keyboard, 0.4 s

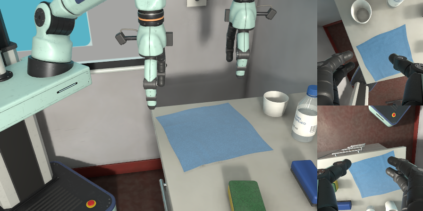R -26 392 710, -1 100 0, 8 0 100, 87, tips 0 -58 177, 15 52 178, -15 52 178. L 216 377 829, 0 100 0, -7 0 -100, 87, tips 0 58 177, 15 -52 178, -15 -52 178. Camera 1461, -2 53 85, 100 3 0

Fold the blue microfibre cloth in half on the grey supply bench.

R> d35 f33 w7 q10 x14 thumb 0 2 0 index 0 0 1 middle 0 0 1 L> d9 f42 s32 k2 q11 l2 x13 thumb 0 -1 0 index 0 0 -1 middle 0 0 -1
